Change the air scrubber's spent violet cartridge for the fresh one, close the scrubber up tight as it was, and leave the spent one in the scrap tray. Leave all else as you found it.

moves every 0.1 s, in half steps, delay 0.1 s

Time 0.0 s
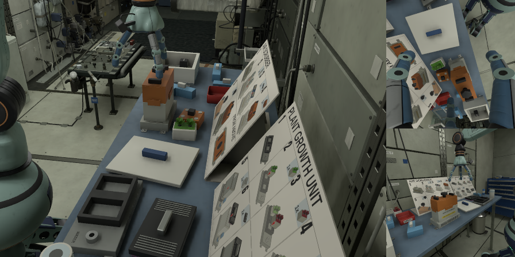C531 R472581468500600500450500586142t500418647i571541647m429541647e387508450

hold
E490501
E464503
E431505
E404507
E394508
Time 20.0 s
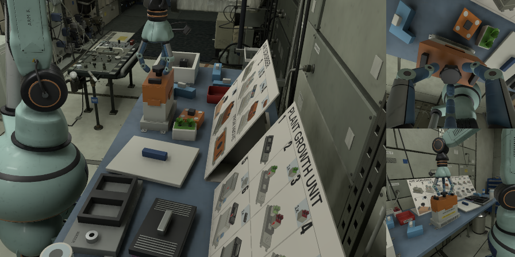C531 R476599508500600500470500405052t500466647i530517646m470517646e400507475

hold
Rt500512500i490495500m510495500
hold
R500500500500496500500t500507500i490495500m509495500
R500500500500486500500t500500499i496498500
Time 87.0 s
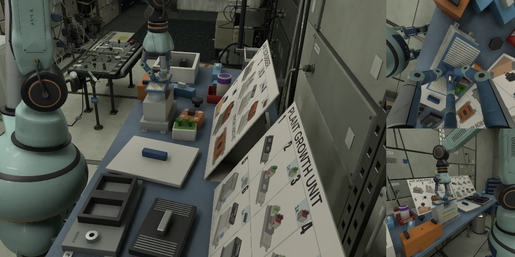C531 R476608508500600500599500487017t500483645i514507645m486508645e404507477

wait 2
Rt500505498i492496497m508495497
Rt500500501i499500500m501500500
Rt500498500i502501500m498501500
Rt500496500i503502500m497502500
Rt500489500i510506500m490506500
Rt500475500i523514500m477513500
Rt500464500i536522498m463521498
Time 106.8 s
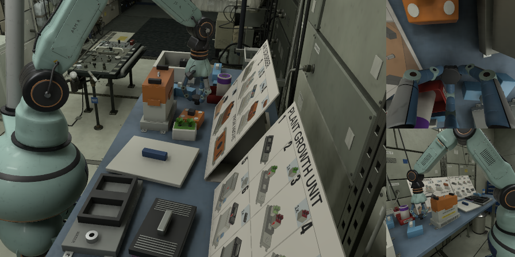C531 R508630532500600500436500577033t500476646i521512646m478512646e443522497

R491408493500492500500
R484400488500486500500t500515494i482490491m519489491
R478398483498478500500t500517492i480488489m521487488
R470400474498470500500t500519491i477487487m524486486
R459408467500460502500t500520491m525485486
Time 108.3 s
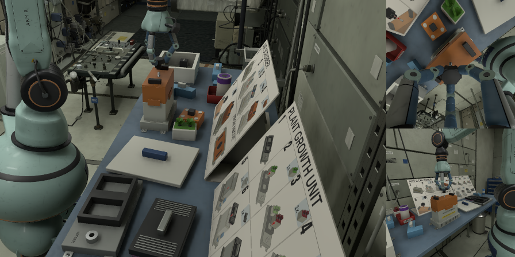C531 R476594508500600500402500481032t500477646i521512646m478512646e398507474

R500508500t500513494i484491492m517489491
R500504500
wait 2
R500500500
R502502500
R502504500
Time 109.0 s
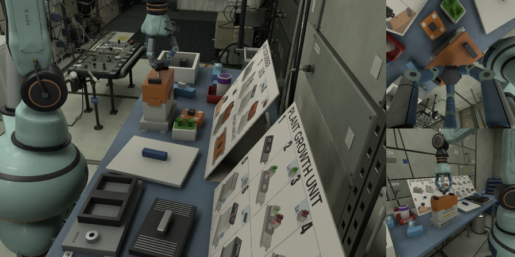C531 R476595508500600500402500481033t500476646i521512646m478512646e399507475

R502506500
R500508500
R500508500
R500508500
R500510500
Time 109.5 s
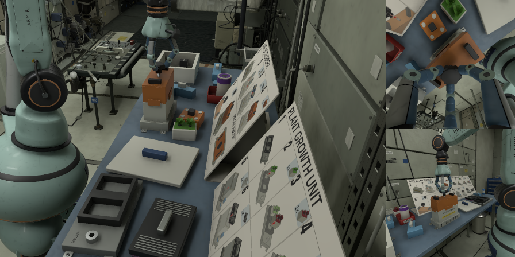C531 R476597508500600500402500481033t500476646i521512646m478512646e400507475

R500510500
R500510500
R500508500
R500508500t500516493i482489491m520489490
Rt500518492i479488489m523487488
R500500500t500520491i477486487m525486486
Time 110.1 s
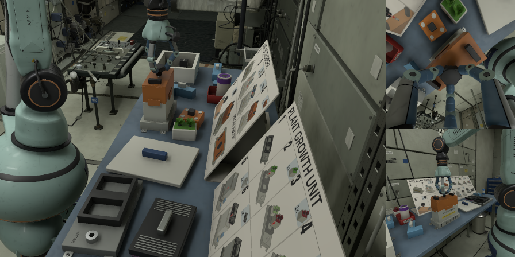C531 R477598508500600500402500481032t500477646i521512645m478512645e400507475

hold
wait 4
R500500500500526500500t500518492i479488489m523487488
R500502500500554500500t500513495i485491493m517490492
R500502500500580500500i484492493
R500502500500600500500t500514494i482491492m518488491
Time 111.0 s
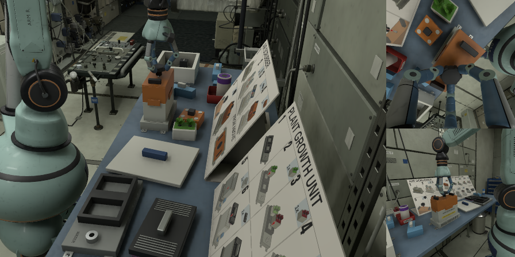C531 R477598508500600500402500517033t500476646i521511646m478513645e400507475

R500502500500610500500t500517493i480489490m520487489
R500502500500610500500t500519491i477488488m523485487
R500502500500610500500t500520491i476487487m524485486
R500502500500612500500
R500502500500610500500
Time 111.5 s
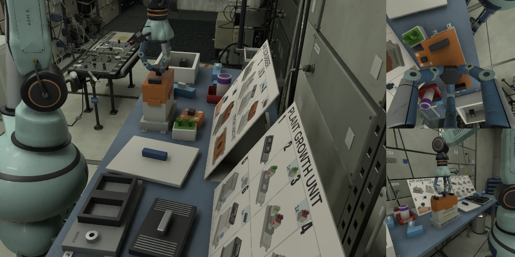C531 R476598508500600500465501594032t500477646i521511646m479513645e400507475

R500502500500610500500
R502502500502610500500
R502502500502612500500
R502502500500610500500
R502502500500610500500i475488487m523484486
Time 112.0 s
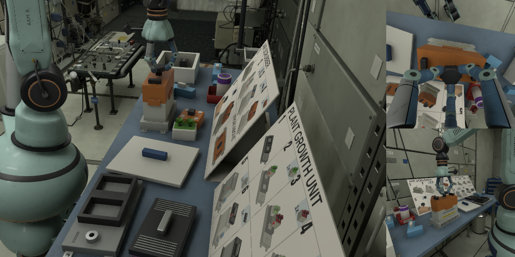C531 R476598508500600500563500578032t500477646i522511646m479513645e400507475

R502502500500612500500
R502502500500610500500
R502502500500612500500
R502502500500610500500
R502502498500610498500
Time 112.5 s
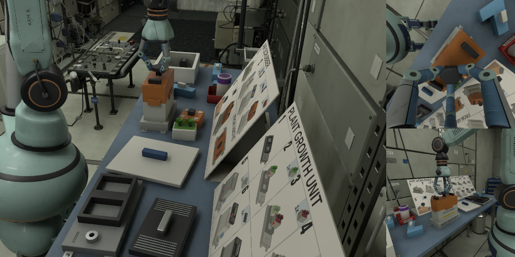C531 R476598508500600500597500474032t500477646i521511646m479512645e400507475

R502502498500612498500
R502502498500610500500
R502502498500612500500
R500502498500610500500
R500502498500610500500
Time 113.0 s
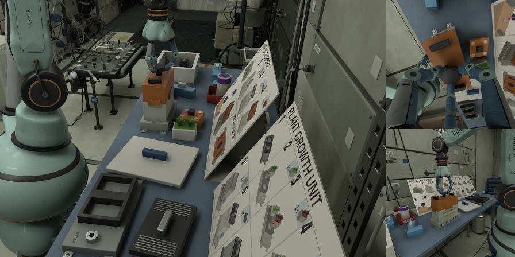C531 R476598508500600500527500404032t500476646i521511646m479512645e400507475

R500502498500610500500
R500502498500612500500
R500502498500612500500
R500502498500608500500
R500502500498590500500
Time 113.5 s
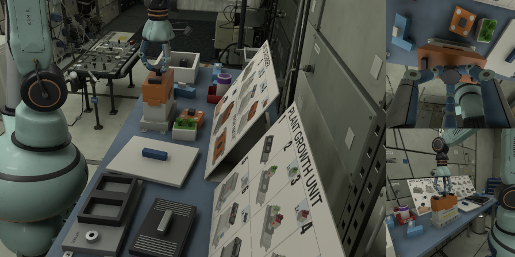C531 R477598508500600500439500421032t500476646i521511646m478512645e400507475

R500502500498568500500
R500502500500536500500
Ri476489487m523483486
hold
R500502500500500500500
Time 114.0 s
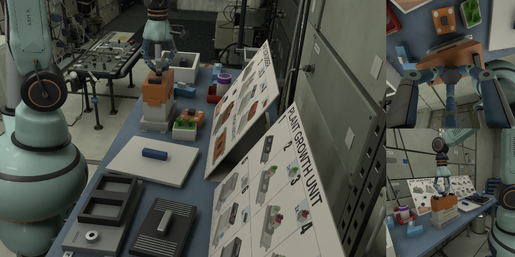C531 R477598508500600500417500444032t500477646i521512646m478512645e400507475

hold
Rt500515493i482491491m518488490
Rt500505498i493497498m507496498
R498502500500498500500t500499500i501500500m499500500
R498502500500494500500t500497500i503502500m498501500
R500502500500484500500t500496500i504503500m496502500
R500502500500458500500t500492500i507505500m493505500
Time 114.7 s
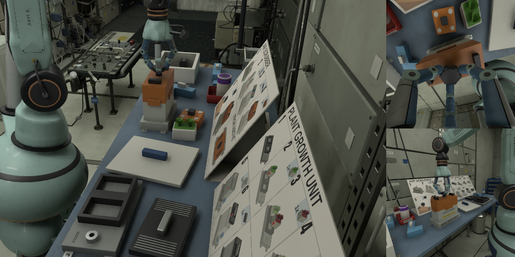C531 R476598508500600500418500442038t500473646i523513646m476513646e400507475

R500500500500432500500m494504501
R500500500500410500500i504502501m497503501
R500500500500396500500
R500500500500392500500
R500500500500390500500
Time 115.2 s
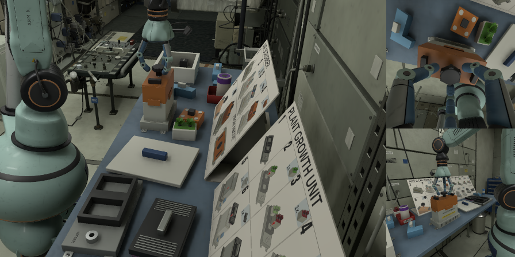C531 R476599508500600500481500402052t500466646i529517647m470517647e400507475

R500500500500390500500
R500500500500392500500
R500500500500392500500
R500500500500390500500
R498500500500390500500
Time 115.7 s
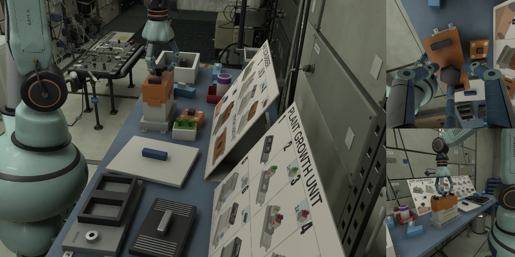C531 R476599508500600500575500434052t500466646i529517647m470517647e400507475

R498500500500390500500
R500500500500390500500
R502502500500390500500
R500502500500392500500
R500500500498390500500
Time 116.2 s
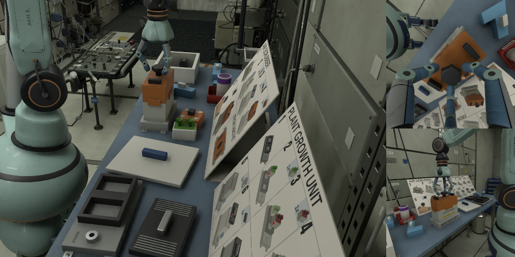C531 R476599508500600500591500541052t500466646i529517647m470517647e400507475

R500500500498388500500
R500500500500390500500
R500500500500390500500
R500500500500390500500
R500500500500390500500
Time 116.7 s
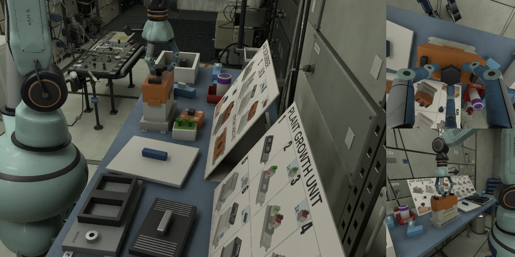C531 R476599508500600500509500600052t500466646i529517647m470517647e400507475

R500500500500392500500
R498500500500392500500
R500500500500392500500
R500500500500402500500
R500500500500420500500
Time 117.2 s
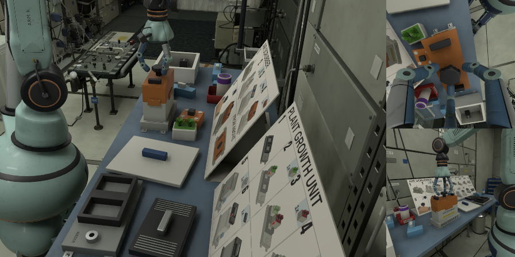C531 R476599508500600500427500568052t500466646i529517647m470517647e400507475

R500500500500452500500
hold
hold
hold
Rt500511501i489494500m510494500
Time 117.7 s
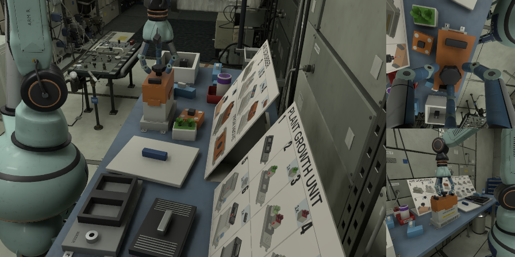C531 R476599508500600500410500544052t500466646i529517647m470517647e400507475

hold
R500500500500504500500t500508500i496498499m507496500
R500500500500514500500t500505498i493496497m507496497
R498502500500540500500t500513494i483490491m516490492
R498502500500568500500t500518491i477486487m522486487
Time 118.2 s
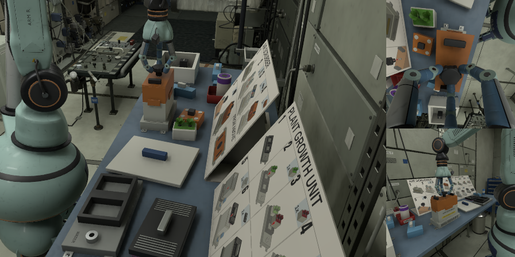C531 R476599508500600500422500562034t500475647i521512646m478513646e400507475

R500500498500592500500t500514493i482490491m517489491
R500500500500604500500t500515493i481489490m519488490
R500500500500608500500t500517492i479487488m521486488
R500500498500610500500t500519491i476486486m523485486
R500498498500610500500t500520491m524485486
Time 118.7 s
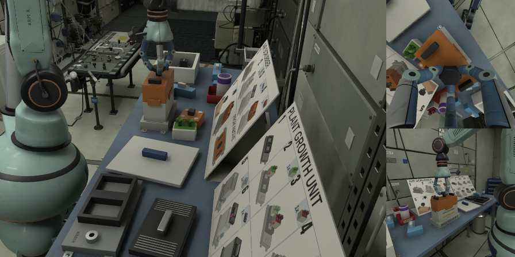C531 R476599508500600500509500600033t500475646i521512646m479513646e400507475

R500498498500610500500
R500500498500610500500i476485486
R498500498500610500500
R498498498500608500500
R498498498500610500500m524483485
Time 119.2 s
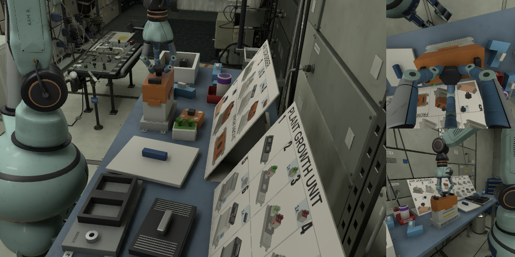C531 R476599508500600500586500552033t500476646i521512646m479513646e400507475

R498500498500610500500
R498500498500608500500
R498498498500610500500
R498498498500610500500
R498500498500610500500
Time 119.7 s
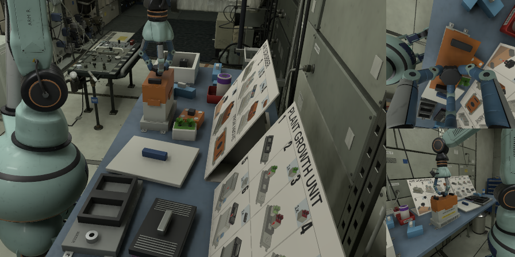C531 R476599508500600500588499452033t500475646i521512646m479513646e400507475

R498500498502610500500
R498498500502610500500
R498498500500612500500m522483486
R498500500500612502500
R498500500500610500500
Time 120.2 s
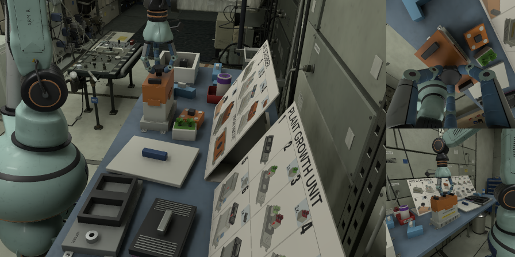C531 R476599508500600500492500400033t500475646i521512646m479512646e400507475

R498498500500610500500
R498498500500608500500
R498500500500598500500
R498500500500580500500
R500498500500546500500
